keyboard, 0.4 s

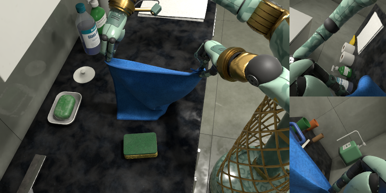R -127 481 478, -32 92 -23, -30 -33 -89, 0, tips 12 27 105, 15 40 104, 5 37 53. L 93 480 430, -40 89 22, 22 32 -92, 1, tips 16 -23 105, 18 -36 103, 6 -38 53. Camera 724, -6 81 59, 100 7 0

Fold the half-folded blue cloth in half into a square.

R> a16 r50 s16 k4 e2 j5 L> a2 r50 s18 e10 j6 x1
